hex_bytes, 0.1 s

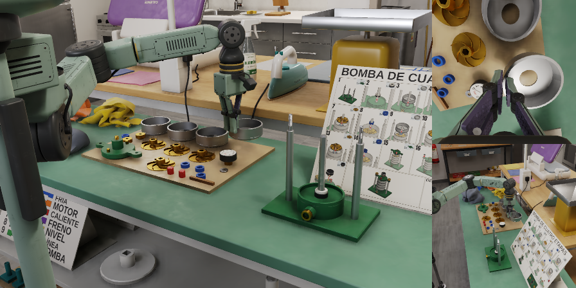R 30 402 1190, -1 100 0, 78 1 62, 4. Base. Camera 495, -1 36 93, 100 4 0

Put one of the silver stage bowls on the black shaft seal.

7EB7F77A3800800800FFF800800800
